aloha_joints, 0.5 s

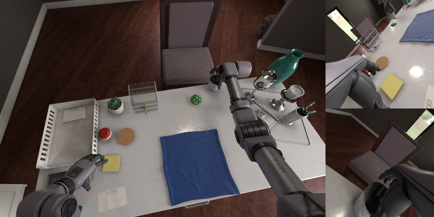R joints 40 25 51 23 -57 -7, 647 -522 843, -1 0 -100, 99 -17 -1, 96, tips 15 -12 123, 26 105 124, 5 106 125, -16 106 122, -40 102 103. L joints -11 9 140 30 -94 -24, 355 222 887, 0 0 -100, -76 65 0, 96, tips 15 12 123, 26 -105 124, 5 -106 125, -16 -106 122, -40 -102 103. Torso joints 450. Base. Head -20 62. Camera 220 -22 1544, 44 -16 -88, -34 -94 0
[-0.198, 0.162, 2.436, 0.520, -1.647, -0.427, 1.00, 0.015, 0.012, 0.123, 0.026, -0.105, 0.124, 0.005, -0.106, 0.125, -0.016, -0.106, 0.122, -0.040, -0.102, 0.103, 0.693, 0.435, 0.898, 0.402, -1.001, -0.114, 1.00, 0.015, -0.012, 0.123, 0.026, 0.105, 0.124, 0.005, 0.106, 0.125, -0.016, 0.106, 0.122, -0.040, 0.102, 0.103, 0.450, 0.000, 0.000, 0.000, -0.348, 1.083]

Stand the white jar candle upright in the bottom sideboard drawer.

[-0.197, 0.163, 2.435, 0.521, -1.647, -0.426, 1.00, 0.015, 0.012, 0.123, 0.026, -0.105, 0.124, 0.005, -0.106, 0.125, -0.016, -0.106, 0.122, -0.040, -0.102, 0.103, 0.709, 0.419, 0.803, 0.401, -0.920, -0.145, 0.79, 0.015, -0.003, 0.125, 0.024, 0.085, 0.126, 0.005, 0.088, 0.125, -0.014, 0.089, 0.122, -0.037, 0.090, 0.109, 0.450, 0.000, 0.000, 0.000, -0.350, 1.082]
